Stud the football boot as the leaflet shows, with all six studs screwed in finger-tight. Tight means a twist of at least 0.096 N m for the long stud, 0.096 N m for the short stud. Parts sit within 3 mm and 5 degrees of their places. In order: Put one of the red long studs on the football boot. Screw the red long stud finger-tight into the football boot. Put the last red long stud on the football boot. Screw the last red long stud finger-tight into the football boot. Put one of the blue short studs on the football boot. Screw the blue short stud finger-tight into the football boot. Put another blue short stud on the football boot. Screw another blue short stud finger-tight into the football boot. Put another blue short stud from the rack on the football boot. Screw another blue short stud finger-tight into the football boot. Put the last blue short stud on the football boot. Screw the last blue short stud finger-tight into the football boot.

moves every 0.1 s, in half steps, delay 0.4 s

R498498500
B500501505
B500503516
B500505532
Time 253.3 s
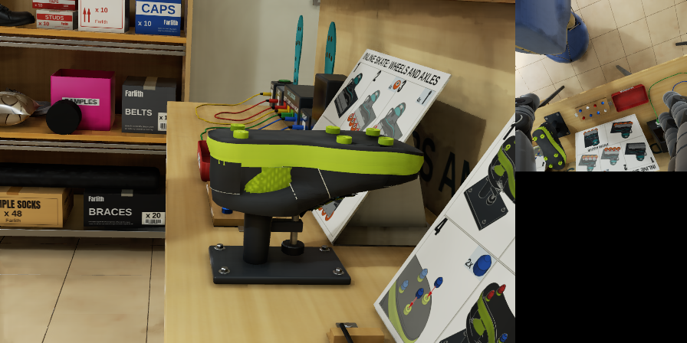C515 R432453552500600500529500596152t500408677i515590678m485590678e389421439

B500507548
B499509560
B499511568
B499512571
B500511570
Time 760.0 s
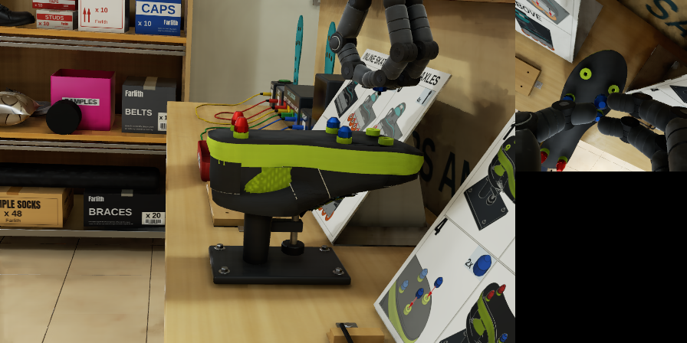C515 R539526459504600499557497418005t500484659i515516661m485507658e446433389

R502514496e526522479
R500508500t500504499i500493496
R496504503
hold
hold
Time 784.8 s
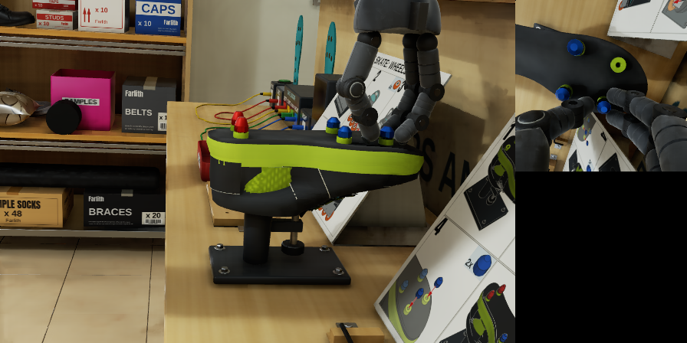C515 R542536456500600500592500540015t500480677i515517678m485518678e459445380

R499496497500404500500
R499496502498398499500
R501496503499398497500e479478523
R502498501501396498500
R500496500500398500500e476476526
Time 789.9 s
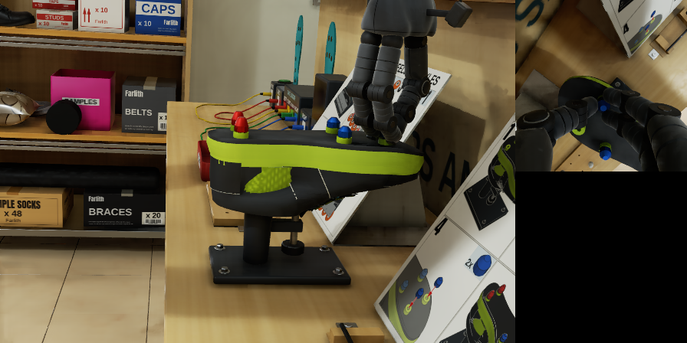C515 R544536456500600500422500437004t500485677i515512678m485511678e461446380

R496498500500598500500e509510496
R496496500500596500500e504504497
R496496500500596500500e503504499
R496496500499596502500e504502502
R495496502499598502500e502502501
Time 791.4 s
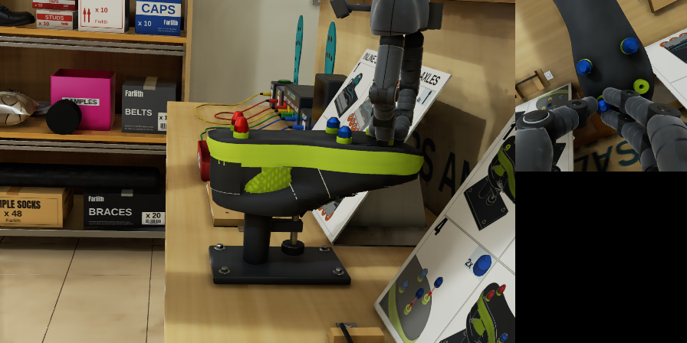C515 R542536456500600500544500590004t500485677i515511678m485511678e466452376

R496498503500536500500e480480513
R498498504500518500500
R498498504
R498498504501500498500
hold
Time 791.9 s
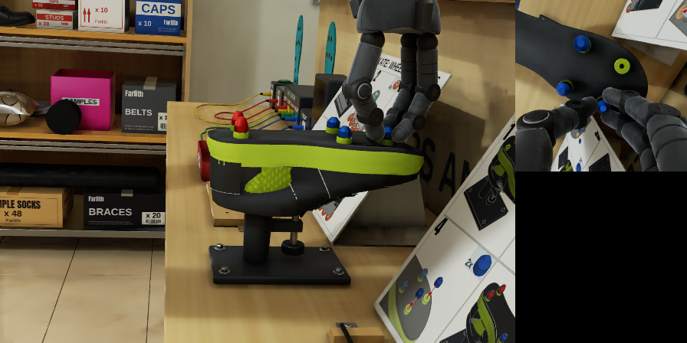C515 R542536456500600500589500546004t500485677i515511678m485511678e461446379

hold
Rt500506498i500497499m500496498
Rt500502499i500499499m500499499
Rt500499500i500501500m500501500
Rt500498500i500502500m500502500
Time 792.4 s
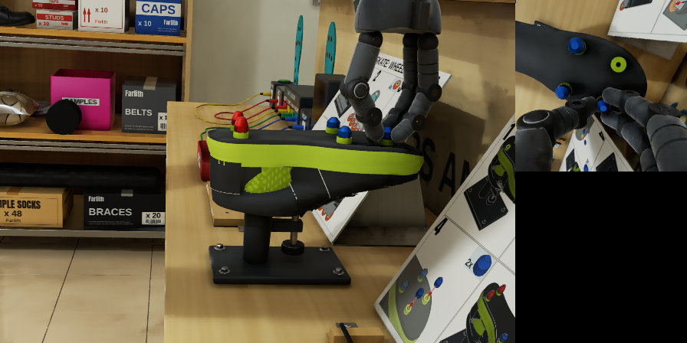C515 R542536456500600501591500541005t500484677i515511678m485511678e460445380

Rt500497500i500504500m500504500
Rt500496500i500505500m500505500
Rt500496499i500506500m500507500
Rt500499499m500506500
R497496501500498500500m500503500
R497496501500488500500t500502500i500501500
R497498501500474500500m500499500e495494506
R497498501500456500500t500501500
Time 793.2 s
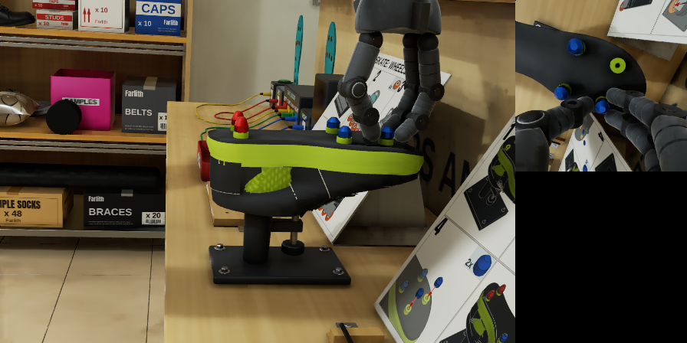C515 R542536456500600501591499541015t500479677i515517678m485517678e460445380

R497496501500440500500
R498496499500420500500e484484514
R500498500499406497500
R500496500499400497500e479478521
R500496500500398500500
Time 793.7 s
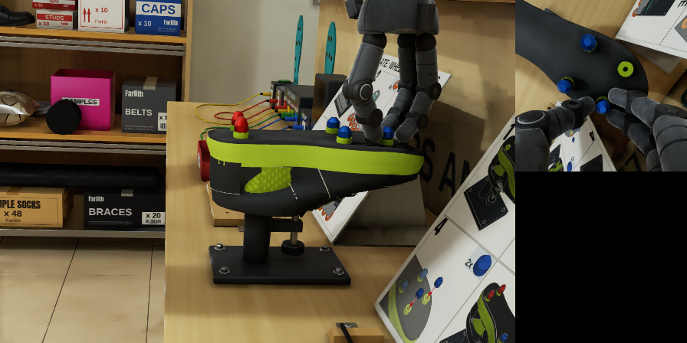C515 R542536456500600501579500562015t500481677i515518678m485518678e458444381

R500496500500400500500e479478525
R502496501501400498500
R499496502501398498500
R499498502501398498500e476478530
R500498504499400497500
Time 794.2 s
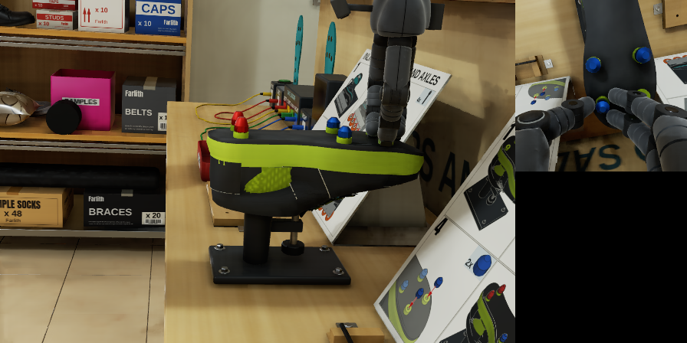C515 R543537456499600500504500600015t500481676i515518678m485518678e453438386

R500496504499402497500e491490518
R499496502500404500500e505502503
R499498502500404500500e508504497
R498498504501404498500e506504501
R497498505501404498500e504502500
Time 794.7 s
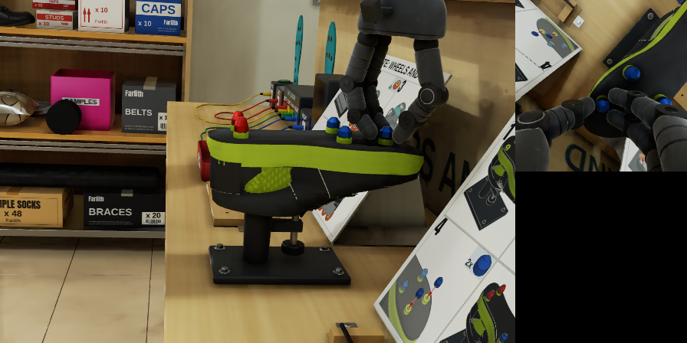C515 R543536456500600500422500563015t500481676i515518678m485518678e445432394

R497498505500404500500e506504501
R497498505498404499500e508504502
R498498504499404497500e506504501
R496496503501404498500e503502499
R496496503500404500500e504502502
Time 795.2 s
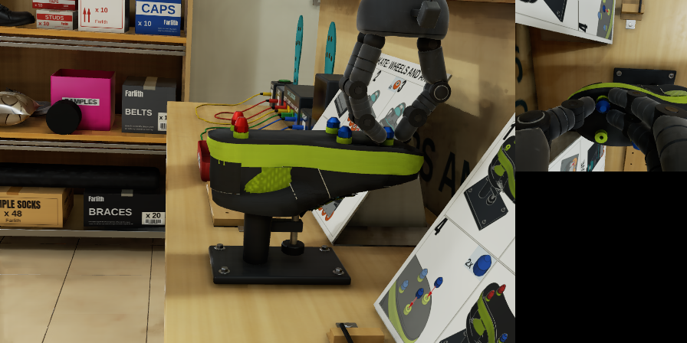C515 R544537456500600501402500480015t500481676i515518678m485518678e445431394

R496496504500402500500e505502503
R496496504500402500500e504502500
R495496502500404500500e504502497
R496498500501410498500e508506493
R497498501501420498500e520516483
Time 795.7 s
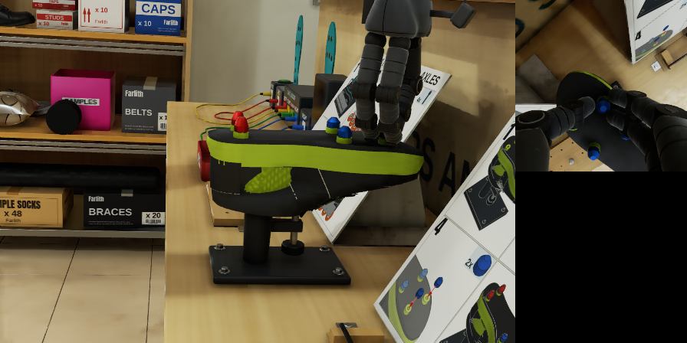C515 R544536457500600500453500412015t500481676i515518678m485518678e445431394

R497498501498434499500e527522478
R497496501498452499500e528520480
R496496503500470500500e521516484
R495496502500486500500e520514487
hold
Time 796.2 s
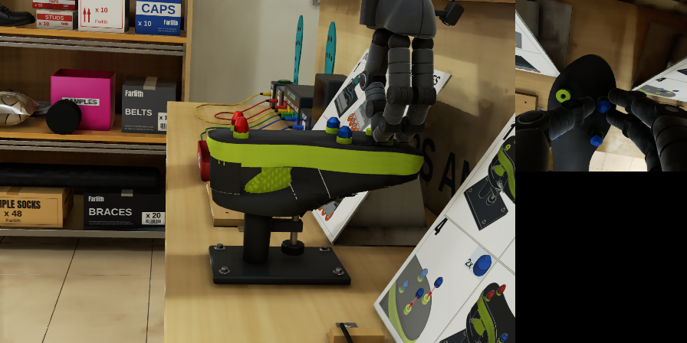C515 R543536457500600501532501405015t500481676i515518678m485518678e446432393

hold
hold
Rt500505500i500495500m500495500e511508496
hold
Rt500505500e515514492
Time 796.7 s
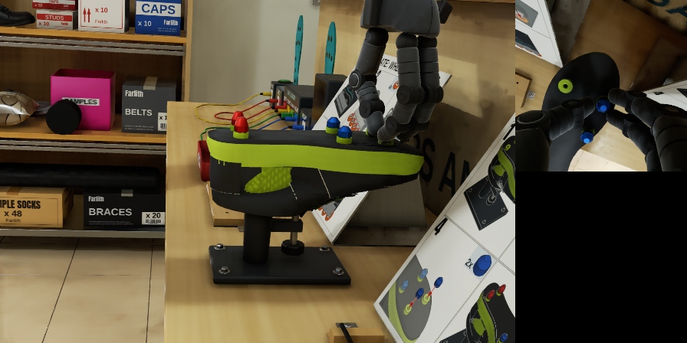C515 R543536457500600501549500413015t500481676i515518678m485518678e450435388

Rt500499500i500495500m500495500
Rt500501500i500499500m500499500
Rt500504498i500498499m500498499
Rt500508497i500497498m500497498
Rt500508497i500496498m500496498
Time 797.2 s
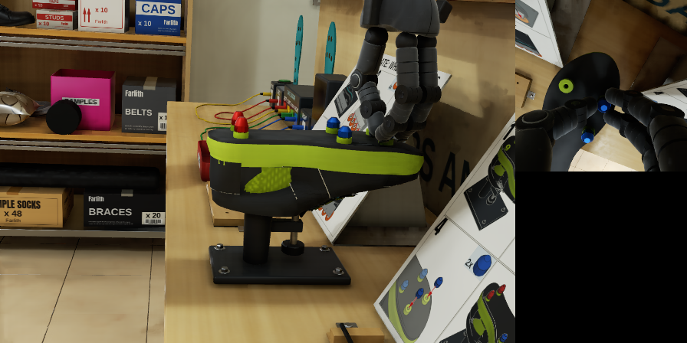C515 R543536457500600501549500413008t500484677i515514678m485514678e451436387

R499498502500504500500
R499498502500516500500e521516488
R499498502500532500500
R500498500500548500500
R499498502500566500500i500496499e513512496
R500498500500584500500
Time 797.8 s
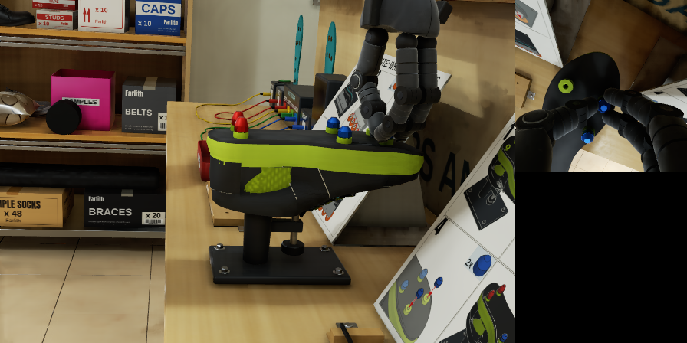C515 R543536457500600500548500412005t500485676i515513678m485513678e452437387

R500496500500596500500
R501498498499602502500
R498498499499602502500e526524488
R498498499500602500500
R498498499500602500500
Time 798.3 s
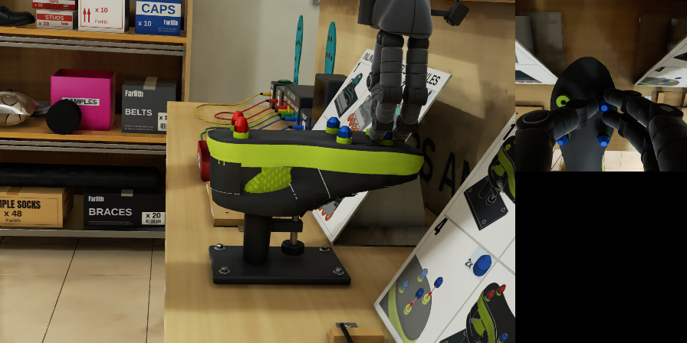C515 R543536457500600501500501400005t500486676i515513678m485513677e456441384

R496498498499602502500e522522491
R496498498499600502500
R496498498499602502500
R496498498500600500500e521522490
R496498500500600500500e513514496
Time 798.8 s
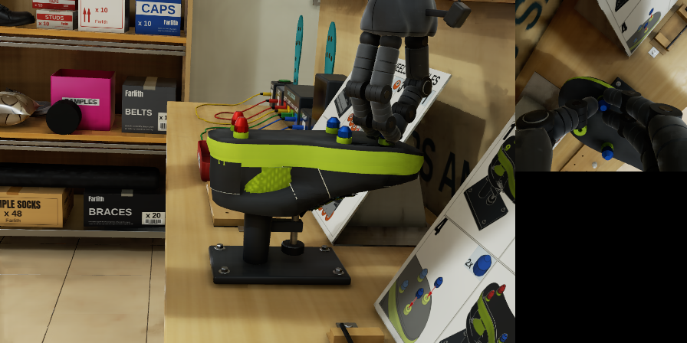C515 R544536456500600501420501440004t500485676i515512678m485512677e462447379

R496498500499598502500e507508499
R496498500499596502500e506504501
R494498499499596502500e503502499
R493498501500596500500e502504496
R493498501500596500500e504504497
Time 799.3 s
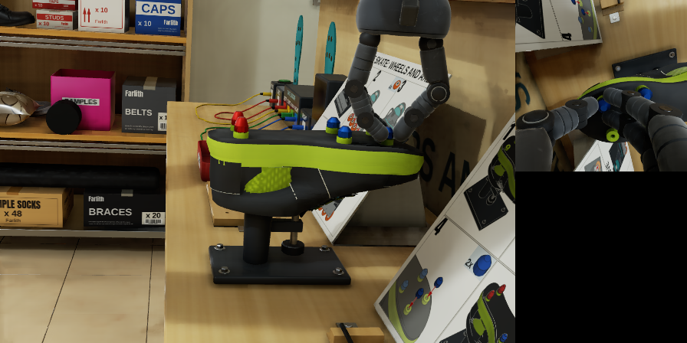C515 R544536456501600501404500527004t500485676i515512678m485512677e466452376

R495498502500596500500e503504499
R494498504500596500500e504504500
R494498504500598500500e504504500
R496498504502596501500e504504500
R496498504502596501500e503504499
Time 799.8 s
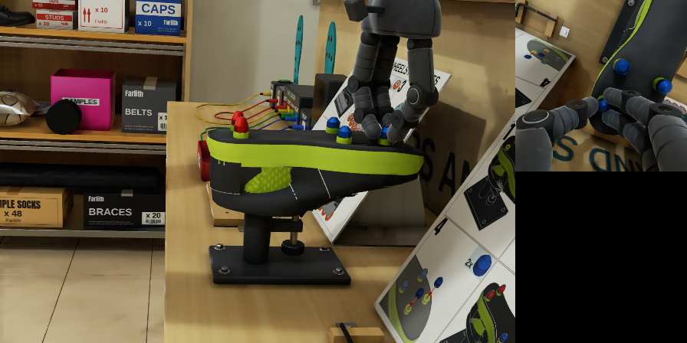C515 R543536455500600500460500592004t500485676i515512678m485512677e466452376

R496498504500596500500e503502499
R496498504500588500500e492488507
R496498504500576500500e476472517
R497496505500556500500e472468520
R498496504500540500500e479476516
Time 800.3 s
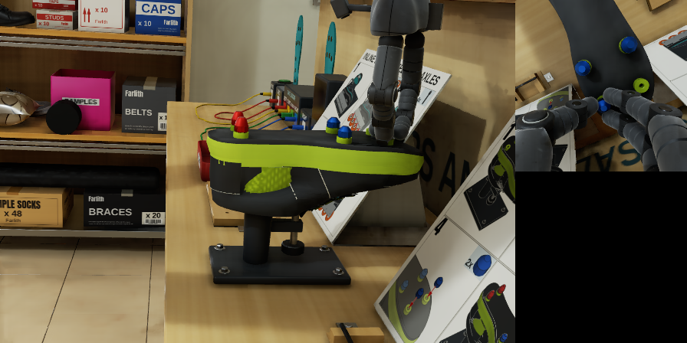C515 R542536455500600501546499589004t500485676i515512678m485512677e466452376

R498496504502524501500e487488507
hold
hold
Ri500498499
Rt500503499i500499500m500499500
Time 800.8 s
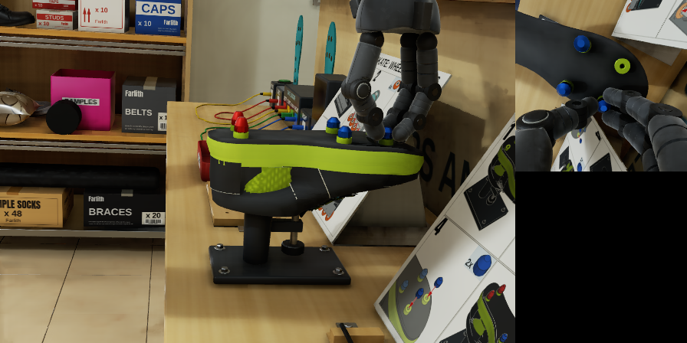C515 R542536456500600500589500545004t500485676i515512678m485512677e460445380

Rt500499500i500501500m500501500
Rt500498500i500502500m500502500
Rt500497500i500503500m500503500
Rt500497500i500504500m500504500
hold
R497498501
hold
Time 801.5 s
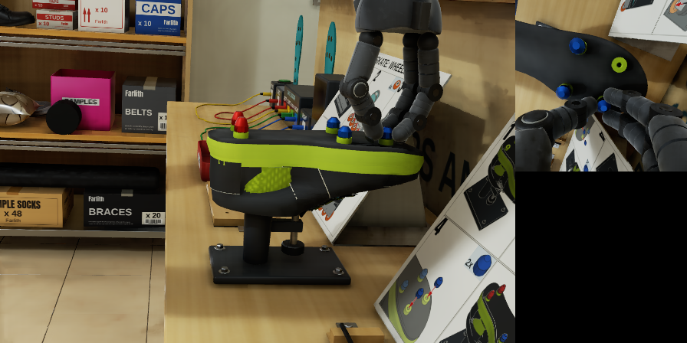C515 R542536456500600501591500541007t500484677i515513678m485513677e459445380

R497498501498492499500i500501500
R497498501499480497500i500501500
R497498501501462498500m500501501
R498496499500444500500i500501500e491490509
R500496500500426500500
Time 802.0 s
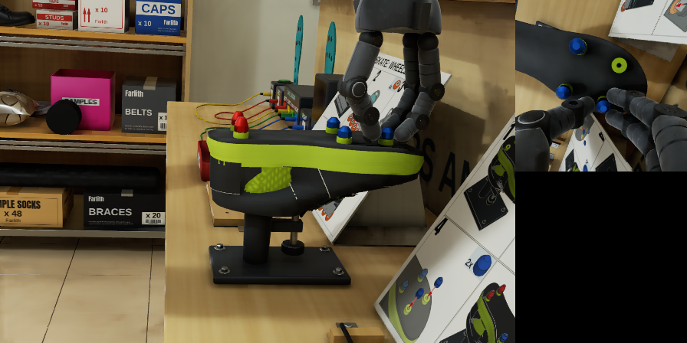C515 R542536456500600501591500542014t500481677i515516678m485517677e459445380

R498496504500410500500e481480520
R500498500500402500500
R500496500499398497500e478476522
R500498500501398498500
R499496502501400498500e477478524
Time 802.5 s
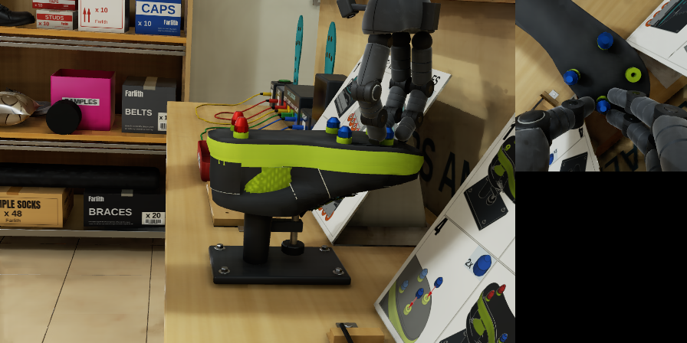C515 R542536456500600501560499580015t500481677i515518678m485518678e457442382

R501498503500400500500
R498496504498400499500
R499496502499400497500
R499498502501402498500
R499498502501404498500e496494509
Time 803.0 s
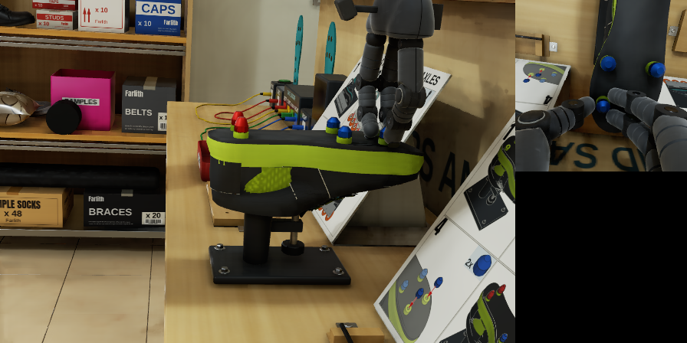C515 R543537455500600501472499596015t500481677i515518678m485518678e450436387

R500496504501404498500e504502502
R500496504500404500500e507504499
R498498504500402500500e506504501
R498498504501404498500e504502500
R496496503501404498500e504504500
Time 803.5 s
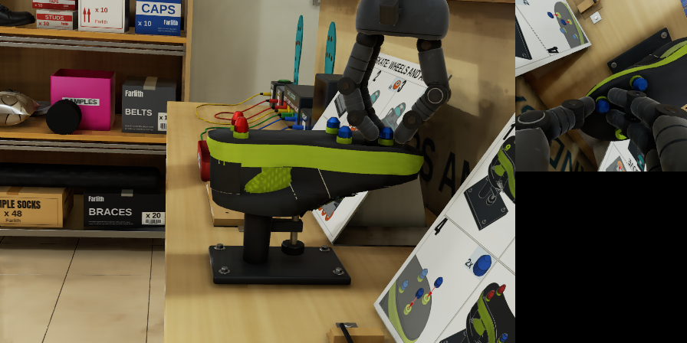C515 R543536456500600500408500538015t500481677i515518678m485518678e445431394

R496496503498404499500e506504501
R497498505498404499500e506504501
R497498505500404500500e505502503
R496496503500404500500e503502499
R495496502501404498500e504502497
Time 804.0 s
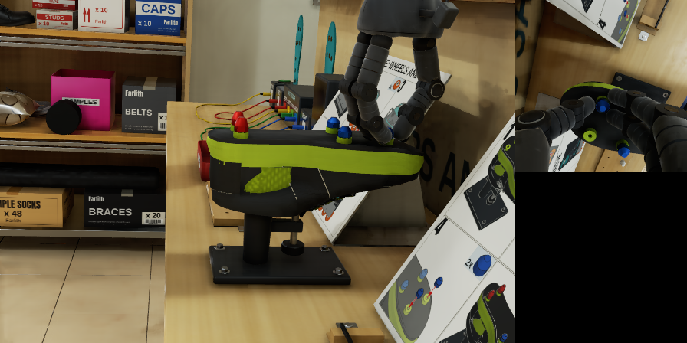C515 R544536456500600501412500452015t500481677i515518678m485518678e445431394

R495498502501404498500e504502497
R495498502500406500500e505504498
R496496503500416500500e517512488
R496496503500430500500e527520478
R497498501498448499500e527522478
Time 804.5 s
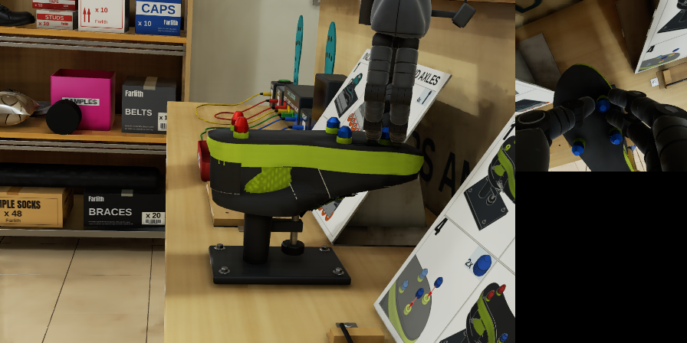C515 R543536457500600501481501402015t500481677i515518678m485518678e445431394

R497498501498464499500e522518482
R496496503500482500500e520516487
hold
Re513510496
hold
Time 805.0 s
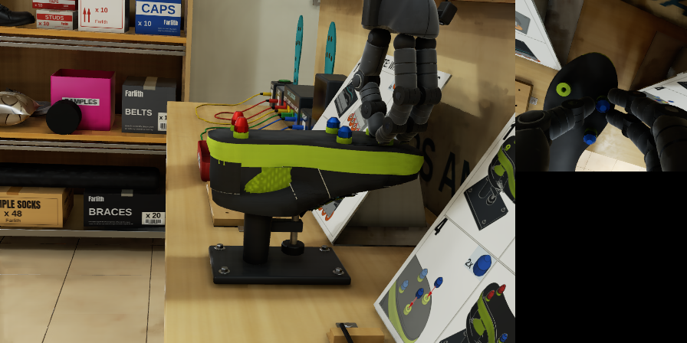C515 R543536457500600500544500410015t500481677i515518678m485518678e448434390

hold
hold
Rt500505500i500496500m500495500
Rm500494500e511508496
Rt500505500i500495500m500494500
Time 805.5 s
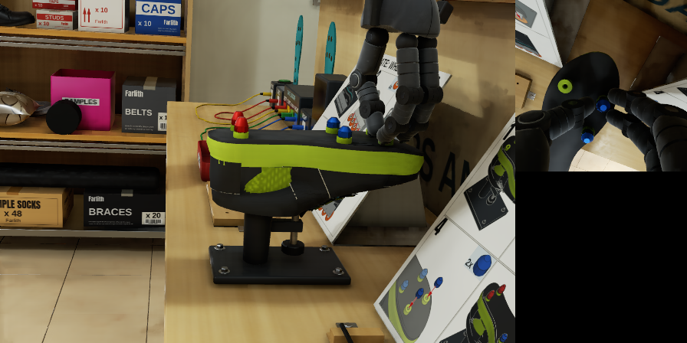C515 R543536457500600501548500413015t500481677i515518678m485518678e450436388

Rt500500499i500495500m500494499e512510495
Rt500500499i500495500m500499499
R499498502500512500500t500504499i500499500m500498499e521516490
R498498504500526500500t500508498i500498499m500497499
R499498502500544500500t500510497i500497498m500494498
R499496502500560500500t500507497e515512496
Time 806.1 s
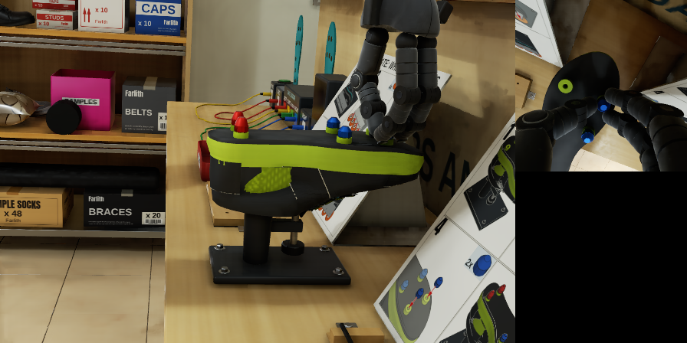C515 R543536457500600501548501412007t500483677i515513678m485512679e451437387

R502498501500580500500t500507497i500496498
R502498501500594500500t500507497
R500498500500600500500e527524487
R500498500499600502500
R500498500499600502500
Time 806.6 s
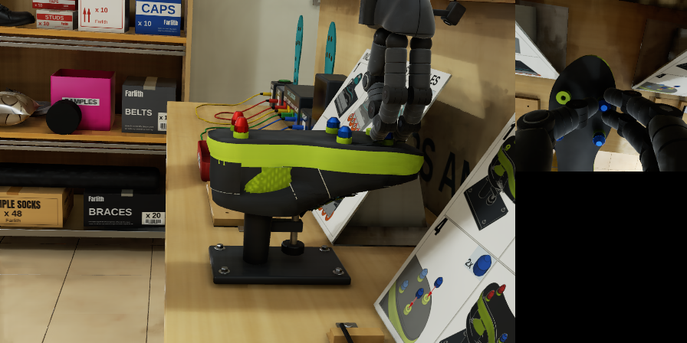C515 R543536457500600501513501401005t500485677i515513678m485512678e455440384

R498498499500602500500
R498498499500602500500e523522489
R498498499499602502500
R498498499499602502500
R496498498499602502500e521522490
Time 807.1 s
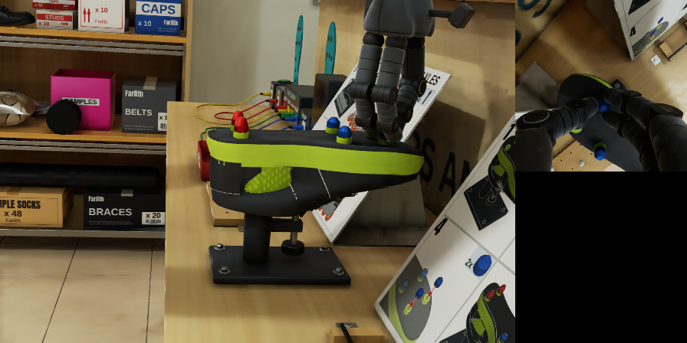C515 R544536457500600501430501429004t500485677i515512678m485512678e461446380

R495498497500600500500e513514493
R494498499500598500500e508508497
R494496499499596502500e505504498
R494496499499596502500e504502500
R494498499500596500500e503502499
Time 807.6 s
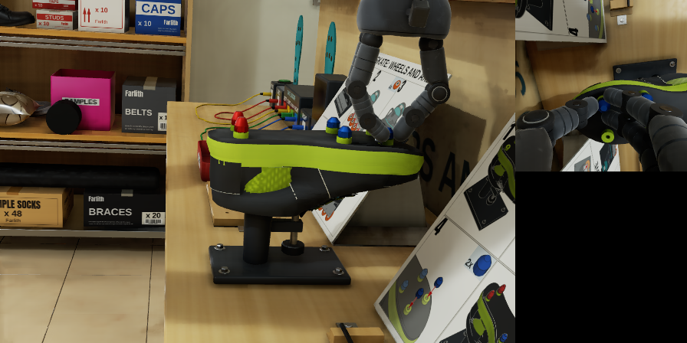C515 R544536456500600501401500515004t500485677i515512678m485511678e466451377

R493496501500596500500e502504501
R493496501500596500500e504504502
R494498504499596502500e504502502
R494496504500596500500e504502500
R494498504500596500500e503504499
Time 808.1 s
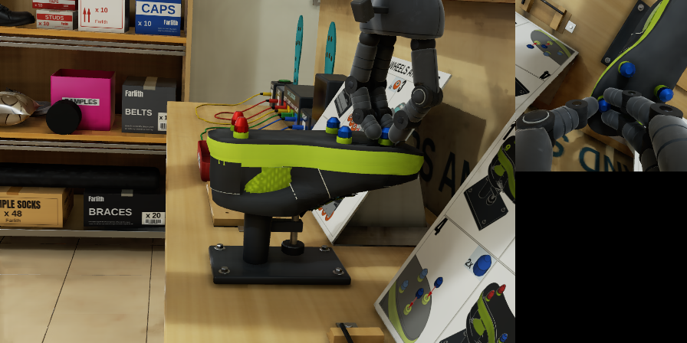C515 R543536455500600501449500586004t500485677i515512678m485512678e466452376

R494498504502596501500e503504499
R496496504502596501500e504502500
R496498504500592500500e497494505
R495496506500580500500e480476517
R497496505500562500500e471468522
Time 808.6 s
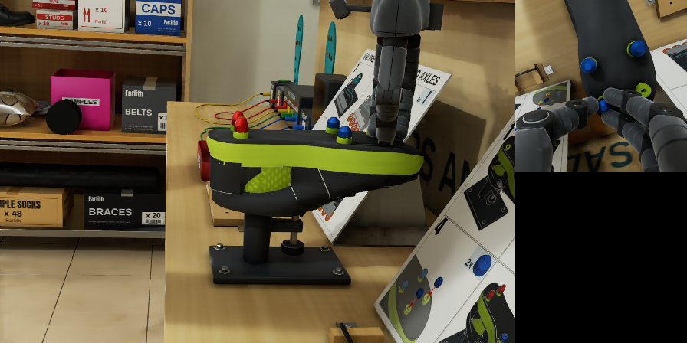C515 R542537455501600500534500594004t500485676i515512678m485512678e466452376

R497496505500546500500e475472519
R498496504500528500500e484482510
R498496504500512500500
hold
hold
